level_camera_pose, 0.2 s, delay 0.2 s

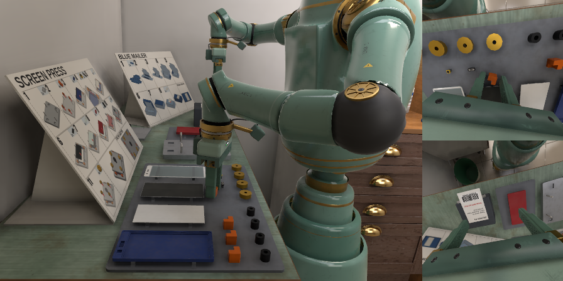R 28 151 1180, 0 100 0, 5 0 -100, 110. L 20 311 619, 0 100 0, -27 0 -96, 32. Base. Camera 334, 2 31 95, 100 -5 0
R507538545500600500505500400110 L505578405500600500473500404032 B500500500

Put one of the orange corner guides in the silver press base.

L505578405500600500473500404021
